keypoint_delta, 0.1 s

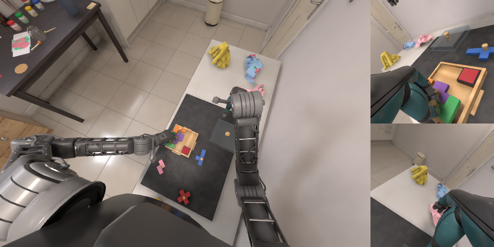R 201 514 260, 0 100 0, 41 0 91, 96, tips 15 -12 123, 21 106 124, 4 106 125, -13 107 122. L -94 750 135, 5 100 4, -81 6 -59, 7, tips 15 -35 124, 23 -57 126, 6 -56 125, -10 -42 57. Camera 824, 0 95 31, 100 0 0

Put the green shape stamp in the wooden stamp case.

R500500500 L500506501504500503494501495t500493497i500503499m500503499r500500500
